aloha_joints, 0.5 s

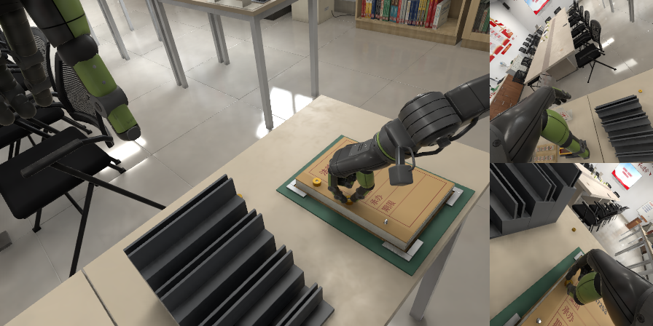R joints 55 82 -68 130 -130 58 -128, 407 -305 50, 0 0 -100, 100 9 0, 0, tips 10 37 122, 20 54 123, 7 44 71, -10 40 63, -21 40 57. L joints 112 7 -53 68 61 -115 50, 514 31 450, 0 0 -100, -100 0 0, 96, tips 15 12 123, 21 -106 124, 4 -106 125, -13 -107 122, -28 -104 102. Torso joints 336. Camera 270 132 567, 49 -57 -66, -83 -53 -16
[1.958, 0.119, -0.930, 1.192, 1.064, -2.006, 0.873, 1.00, 0.015, 0.012, 0.123, 0.021, -0.106, 0.124, 0.004, -0.106, 0.125, -0.013, -0.107, 0.122, -0.028, -0.104, 0.102, 0.958, 1.438, -1.178, 2.277, -2.272, 1.011, -2.226, 0.00, 0.010, 0.037, 0.122, 0.020, 0.054, 0.123, 0.007, 0.044, 0.071, -0.010, 0.040, 0.063, -0.021, 0.040, 0.057, 0.336]

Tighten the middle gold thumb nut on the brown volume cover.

[1.958, 0.118, -0.931, 1.188, 1.064, -2.004, 0.871, 1.00, 0.015, 0.012, 0.123, 0.021, -0.106, 0.124, 0.004, -0.106, 0.125, -0.013, -0.107, 0.122, -0.028, -0.104, 0.102, 0.954, 1.441, -1.182, 2.270, -2.278, 1.006, -2.227, 0.00, 0.018, 0.051, 0.122, 0.020, 0.040, 0.120, 0.007, 0.044, 0.070, -0.010, 0.040, 0.063, -0.020, 0.040, 0.057, 0.336]
